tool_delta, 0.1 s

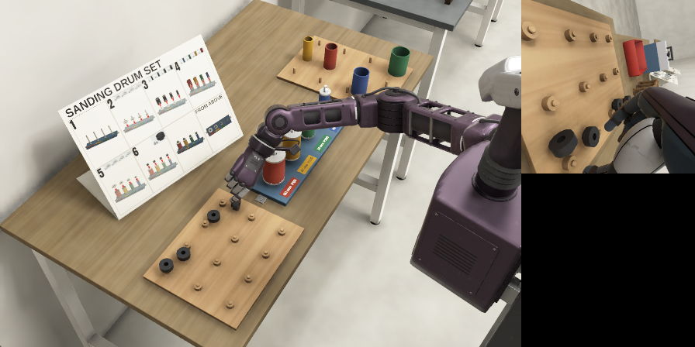R -63 1035 875, -48 87 13, -25 0 -97, 28, tips 13 11 104, 13 67 106, 5 37 62, -8 34 55, -18 34 49. Base. Camera 1107, 0 74 67, 100 0 0

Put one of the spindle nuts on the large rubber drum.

R506500508500500500501t500500500i500500500m500500500r500500500l500500499 B500500500
